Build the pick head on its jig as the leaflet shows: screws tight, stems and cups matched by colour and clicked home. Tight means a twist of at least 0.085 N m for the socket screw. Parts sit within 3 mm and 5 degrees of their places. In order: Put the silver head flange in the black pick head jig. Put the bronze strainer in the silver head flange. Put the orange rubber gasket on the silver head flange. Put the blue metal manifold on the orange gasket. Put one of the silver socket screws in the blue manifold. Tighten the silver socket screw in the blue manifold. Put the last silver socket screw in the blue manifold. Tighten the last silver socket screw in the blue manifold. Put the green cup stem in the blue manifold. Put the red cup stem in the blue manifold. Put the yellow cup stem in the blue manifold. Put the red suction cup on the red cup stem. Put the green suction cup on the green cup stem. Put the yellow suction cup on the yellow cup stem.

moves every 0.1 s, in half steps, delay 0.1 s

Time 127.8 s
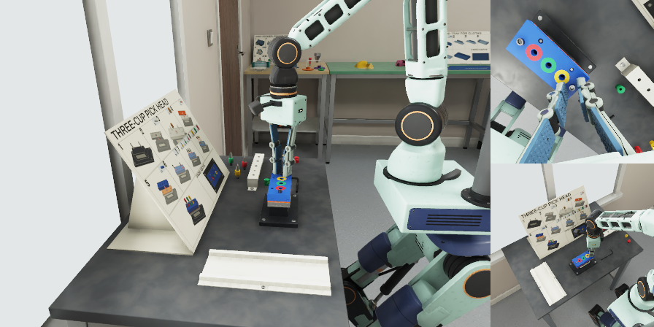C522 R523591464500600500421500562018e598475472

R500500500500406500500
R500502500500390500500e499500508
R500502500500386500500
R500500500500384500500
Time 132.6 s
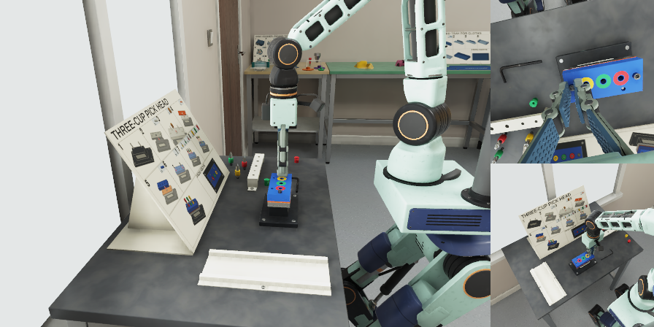C522 R523591463500600500482500402009e597475474

R500498500499608502500
R499498502499610502500
R500498500500610500500
R500498500500610500500
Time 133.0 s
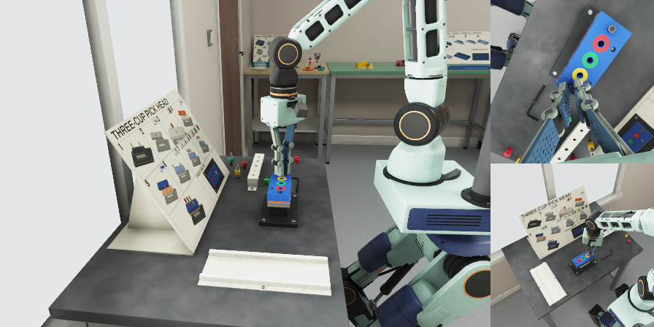C522 R523591463500600500415500447009e598475473

R500498500500610500500
R500498500500610500500
R499498502500612500500
R500498500500600500500
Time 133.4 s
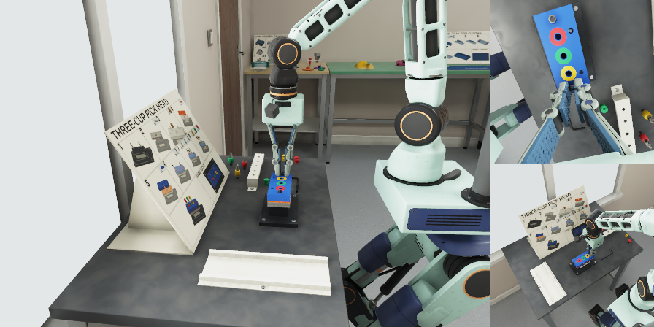C522 R523591464500600500403500525008e598475473

R500498500502580501500
R498498499502554501500
R497498501500526500500
hold
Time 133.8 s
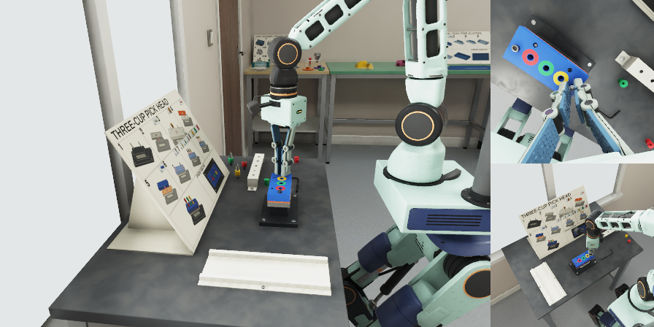C522 R523591463500600500434500575008e598475472

hold
R500498500
R500498500499500502515
R500498500499500502512
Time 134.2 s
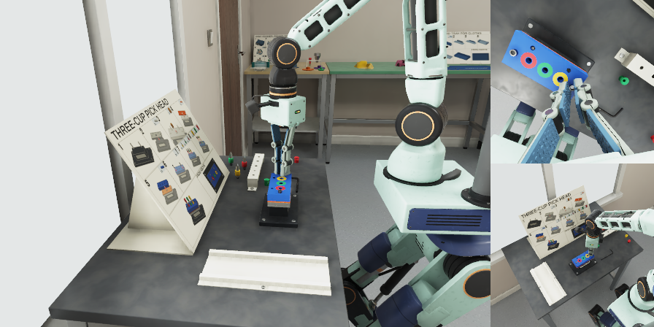C522 R523591463501600500436500577008e597475473

R502500501
hold
hold
hold
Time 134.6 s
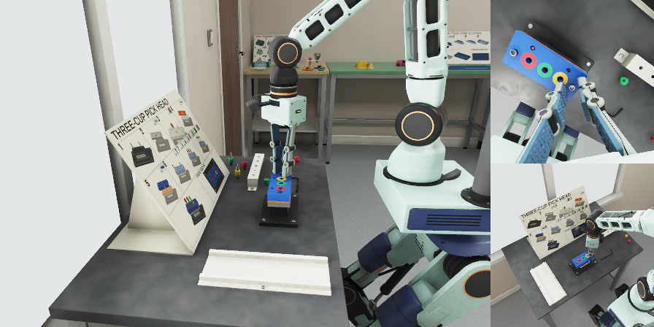C522 R523591464500600500436500577021e598475472

hold
hold
R501502498
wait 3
R494474509502504501500
R486452524501508503500
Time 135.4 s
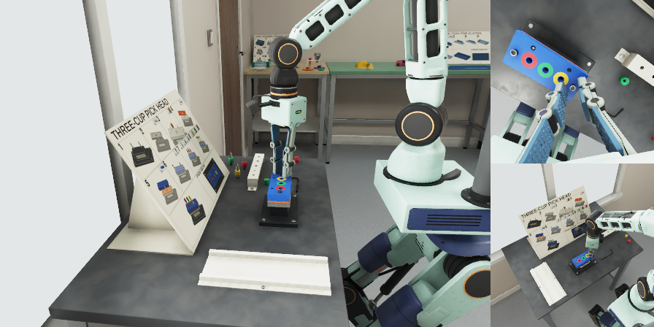C522 R523591463500600500436500577021e598475472

R469468554501520509500
R451498588501534513500
R444516602500540515500
R443516604498540516500e471508544
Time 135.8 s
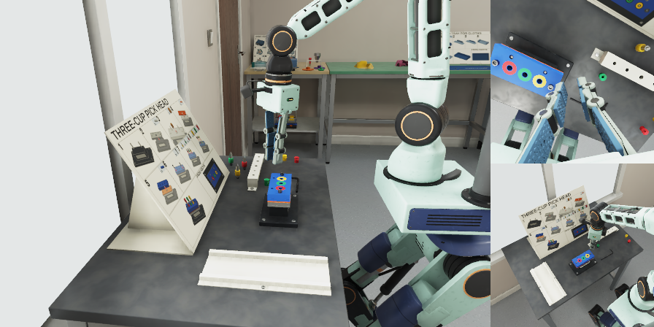C522 R517585475494600501449496586021e599475473

R444516602498538516500
R443516604500538517504
R442516602497540518500
R441516603496540520500
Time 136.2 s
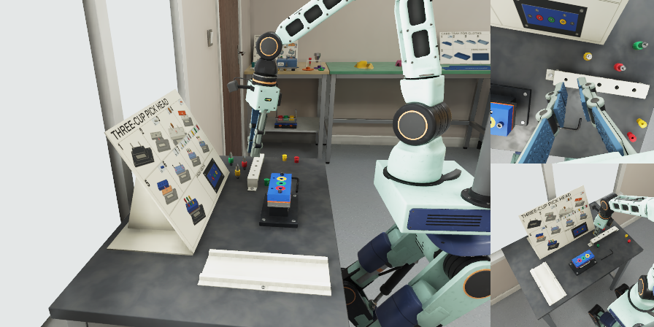C522 R505589497483599502477494597021e592477483

R441516603494538519497
R442516600494538519500
R450514587493534517500
R461510570495526513500e470516520
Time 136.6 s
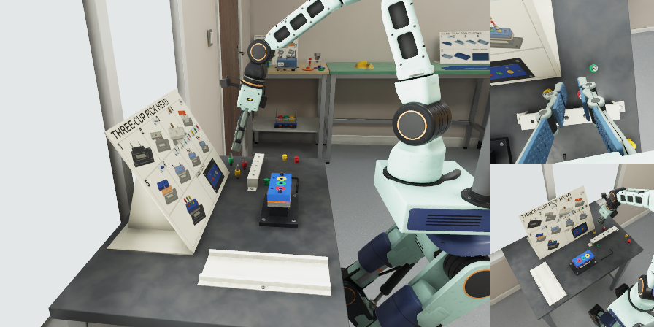C522 R492592519472596504506497600022e585481493

R477504540499514508500e481506503
R491500511e493500497
hold
hold
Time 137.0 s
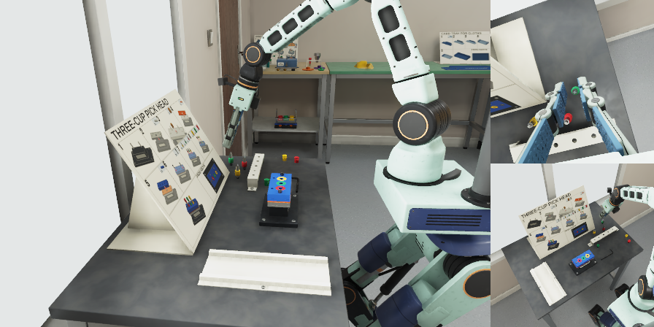C522 R487594529467594506518500598022e581483497

R503516499
R503532499e486506497
R503538499e480506492
R501532498e481506493
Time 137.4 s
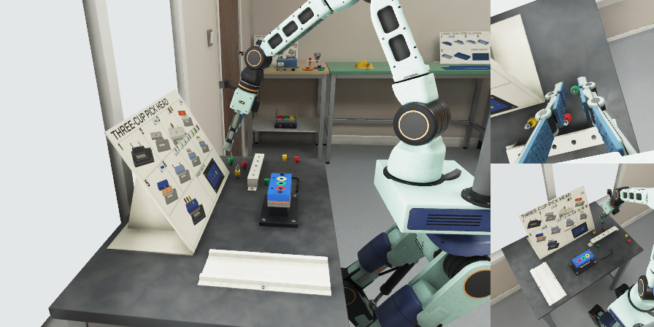C522 R488597529467594506518500598022e579484496

R500520500e488504497
R500510500
R500504500
hold
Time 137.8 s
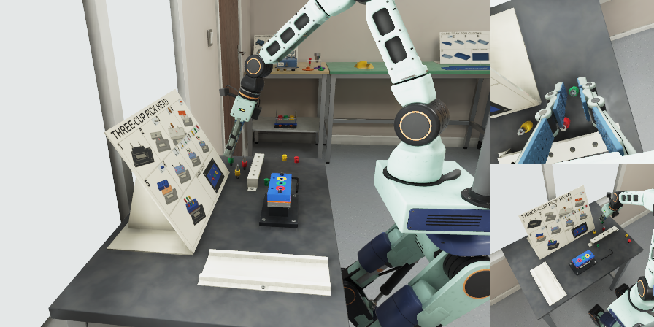C522 R488602529466594506518500598022e577485496

hold
R500500500500500500479
hold
hold
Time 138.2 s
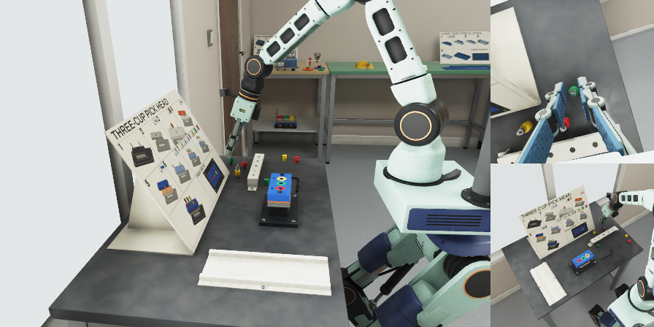C522 R488602529466594506518500598021e576485496

hold
hold
hold
hold
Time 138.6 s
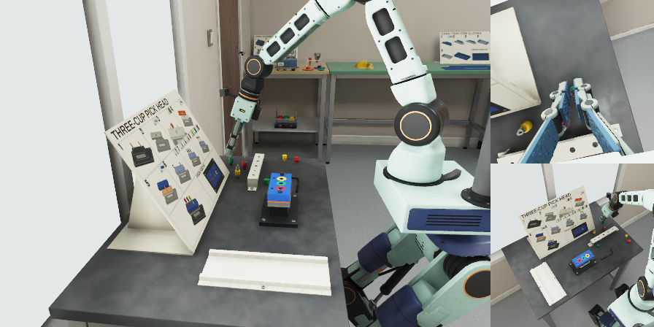C522 R488602529467594506518500598009e576485496

hold
R500498500
R500494500
R500486500
R500472500
R501458498
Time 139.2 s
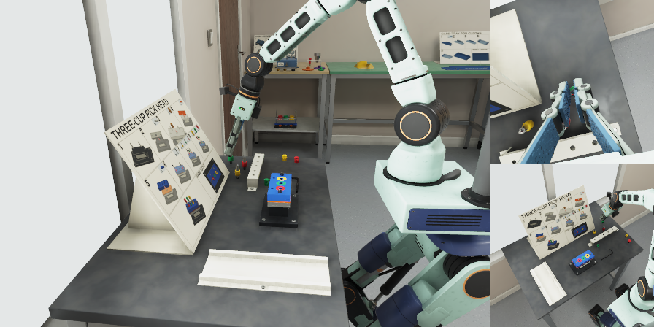C522 R488600529466594506518500598009e577484495

R500458500
R500470500
R500484500
hold
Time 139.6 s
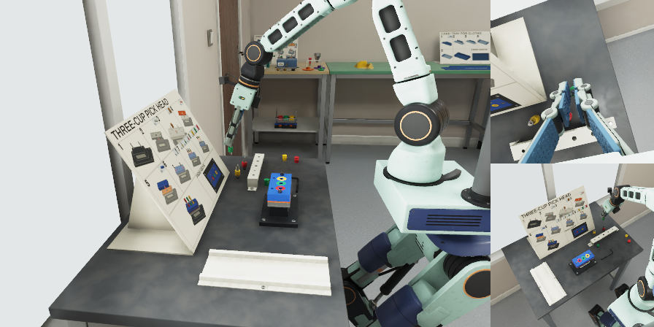C522 R488592529466594506518500598009e580482493

hold
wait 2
Re491498485
Re485498472
R498500499e484500470
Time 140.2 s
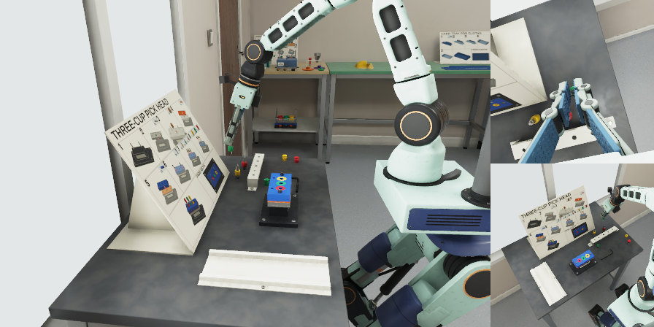C522 R488592529467594506518500598009e580482491

Re484500470
R500500500e483500472
Re484502470
R500502500500502500500e484504470
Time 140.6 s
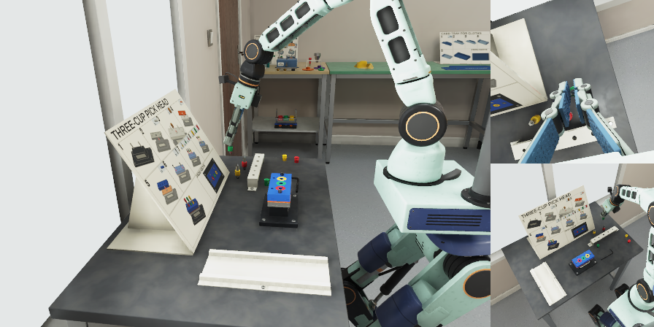C522 R488592529466594506518500598009e576482485

Re482504469
R500500500500500500500e480504468
Re480506468
Re479508468
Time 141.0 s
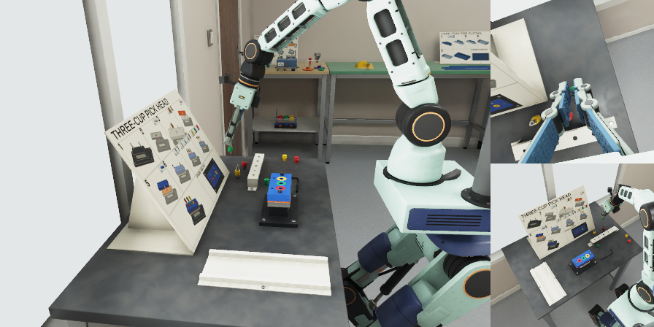C522 R488592529466594506519500598009e573483478

Re477510465
Re476512464
Re473516461
Re469518459
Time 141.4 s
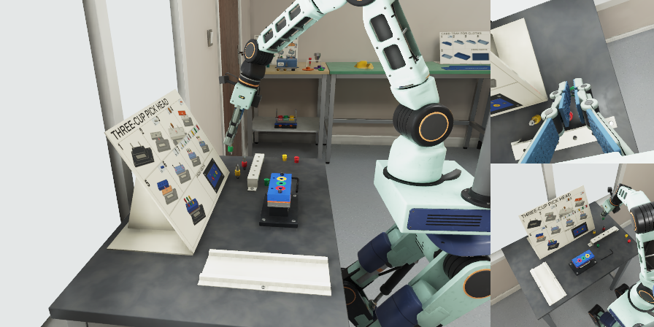C522 R488592529466594506518500598009e568485471

R500502500e468522457
Re466526456
Re462532455
Re459536453
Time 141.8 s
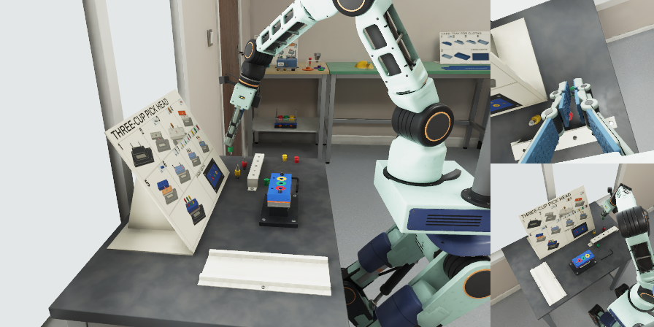C522 R488592529466594507518500598009e561489462

R503490493500498500500e478522463
R510470474500494500500
R522450451500488500500
R530438430499484497500
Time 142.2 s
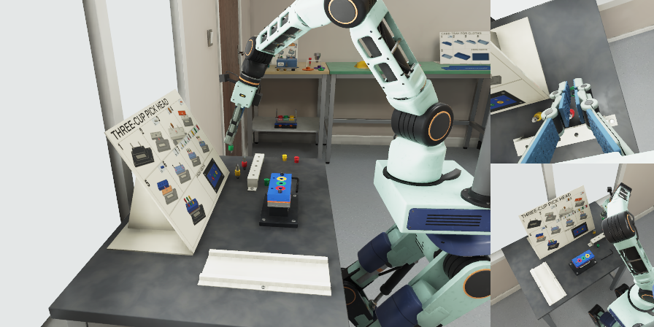C522 R489589527466594506516500599009e558493453

R536442417500480496500
R542454407500476496500
R545468399499476497500e592470475
R546484398499476497500e583480471
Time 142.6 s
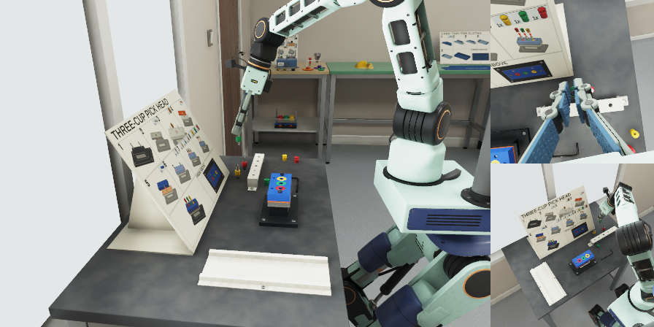C522 R496577509466594502502499600009e577484447

R546496396499474497500e576490466
R547500394499474497500
R547504394499474497500
R547508394499474497500e550526425
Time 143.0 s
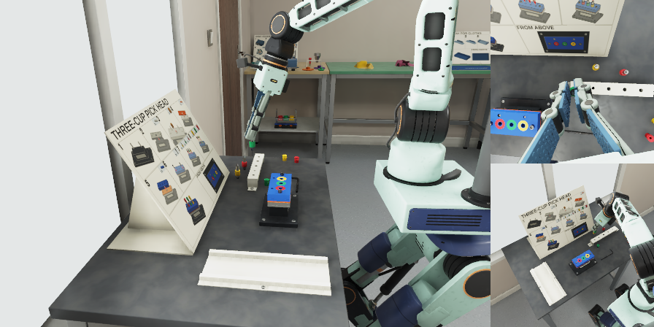C522 R506575487467594495484499599009e595481439

R546512396498474499500e542538413
R545520393498474499500e546542419
R542524402498476499500e550532445
R537526420498478499500
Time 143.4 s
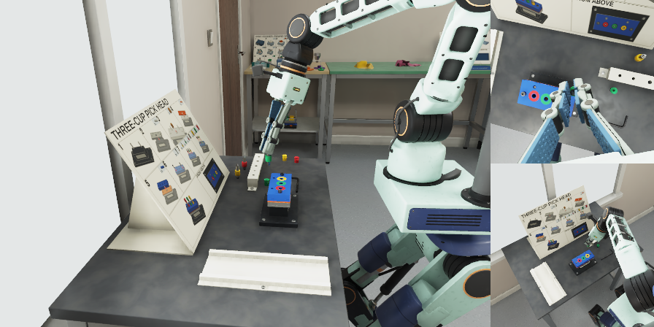C522 R515577464468594489465499594009e606488421

R527520444498484499500
R513510473
hold
hold
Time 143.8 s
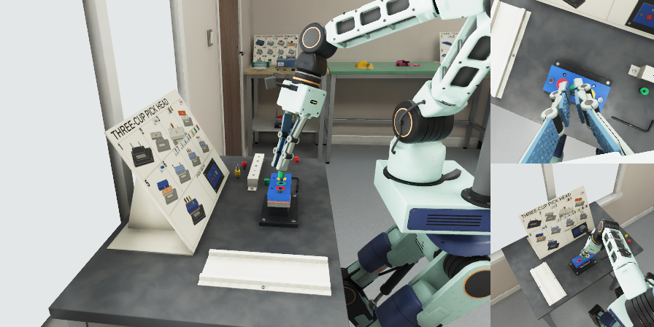C522 R521581451470594485455499589009e614492416

hold
hold
R497504501
R497508501
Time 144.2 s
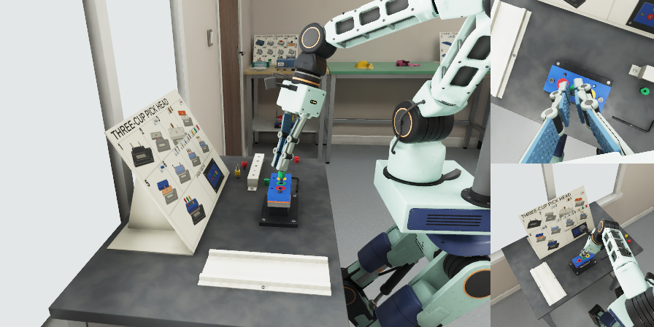C522 R521581451470594485455500589009e614492417

R499510502499500502500
R499510502
R500506500
hold
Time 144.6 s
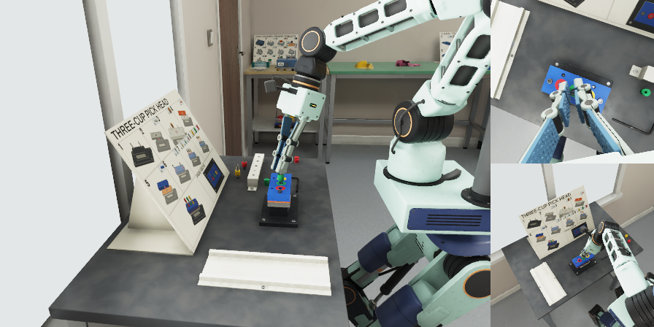C522 R521583452469594485455500589009e613491417

hold
R500506500
R500512500
R500514500
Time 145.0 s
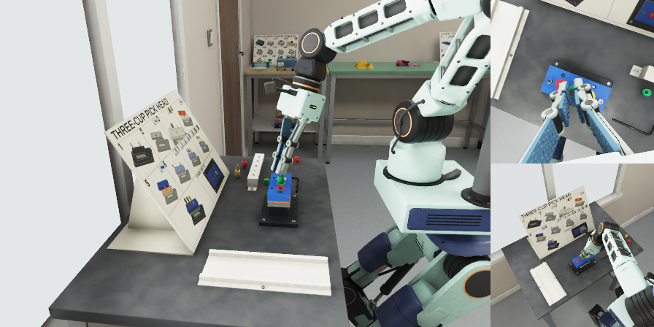C522 R521584451469594485455500589009e613491417

R500512500e491508490
R498510499
R498510499
hold
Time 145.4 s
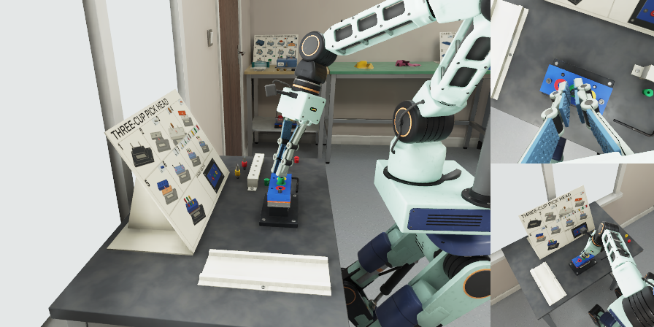C522 R521585451469594484455500589009e612492416

hold
R498504499
R498498499
hold
hold
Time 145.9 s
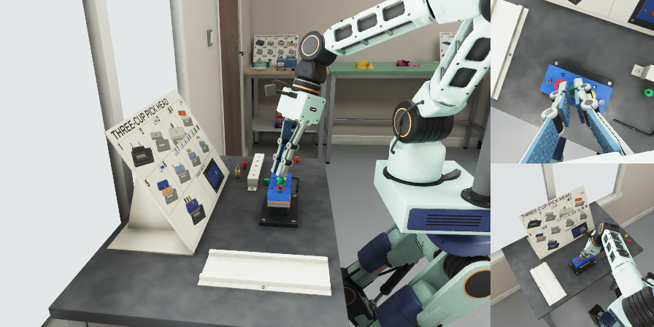C522 R521585451469594485455500589009e612492416

R497496501500500500514
R497496501500500500509
hold
hold
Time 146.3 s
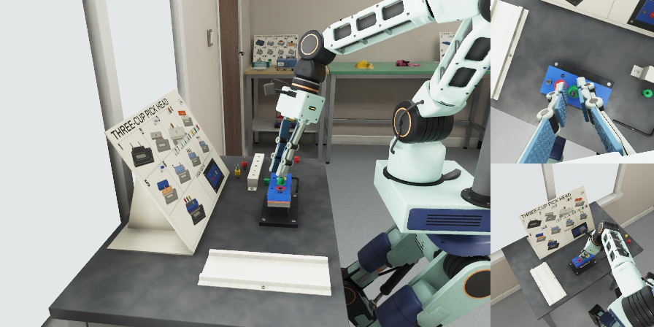C522 R520584452469594485455500589018e612492416

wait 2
R500476500
R498452506500502500500
R490460535501510498500
R477486568501518498504
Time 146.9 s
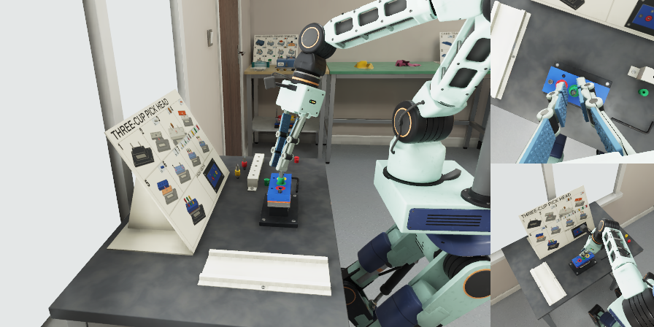C522 R520579452469594485455500589018e613493415

R469508589501522498500
R468522595501524498500e433476544
R468528595500526500500
R467526599500526500500
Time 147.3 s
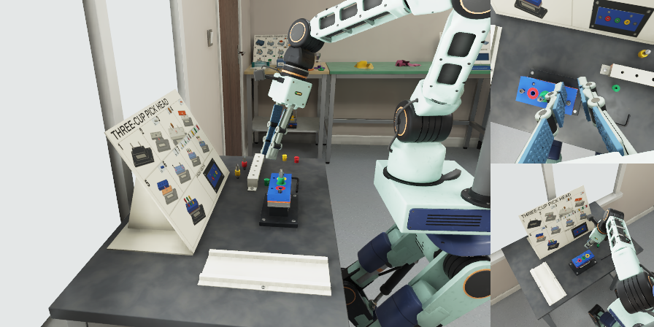C522 R515580469469595490469500595022e601489421

R467526599502526501500
R467528599502528501503
R467528597502528501500
R467526599501526503500
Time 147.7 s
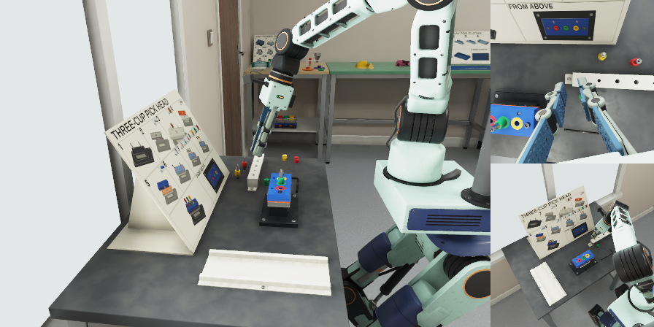C522 R508586490468595495488501599024e585486433

R467526597503526503497
R467526597503526503500
R473524582501522503500
R479518563501516503500
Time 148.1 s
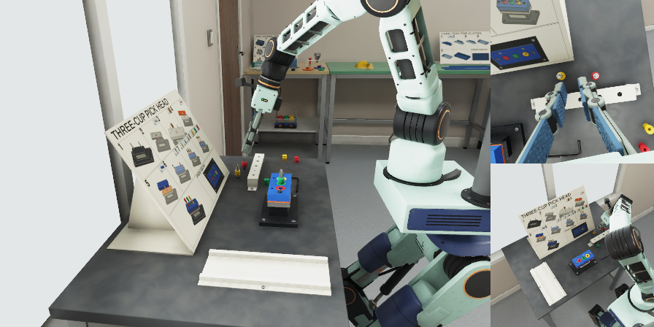C522 R501591511467594502507501600022e569489443

R488510534501510503500
R496504511
hold
hold
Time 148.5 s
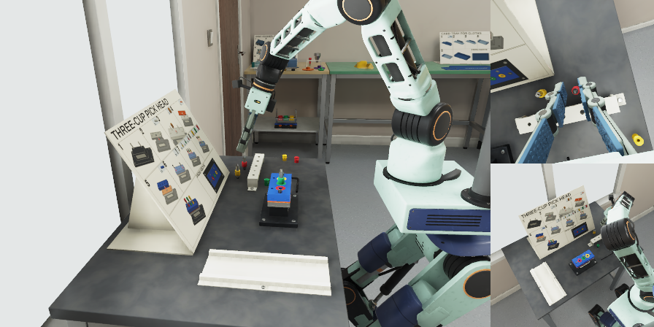C522 R498594520466594504515501599022e562492447

R503516499
R503532499
R503538499
R502532501
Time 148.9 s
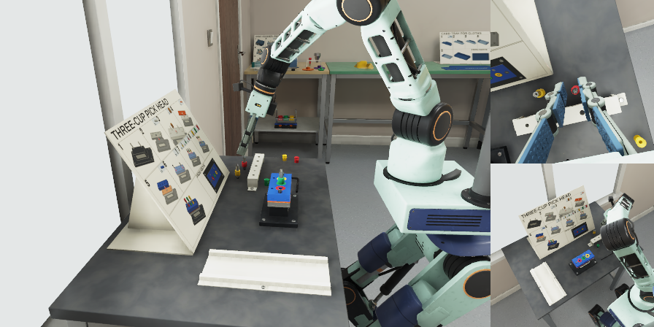C522 R499597520466594505515501599022e561493447

R500520500
R500510500
hold
hold
